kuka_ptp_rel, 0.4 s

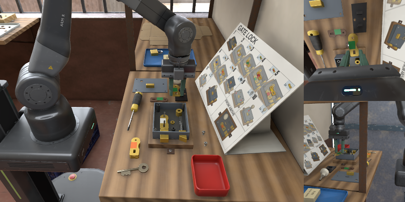R joints -22 32 96 0 52 112, 491 106 82, 0 1 -100, 100 1 0, 27. Torso joints 454. Camera 436 -558 537, -4 80 -60, 100 4 -1

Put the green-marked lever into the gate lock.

PTP_REL {A1 10.23, A2 -4.18, A3 6.74, A4 0.01, A5 -2.54, A6 -10.24}
GRIP(0.4)
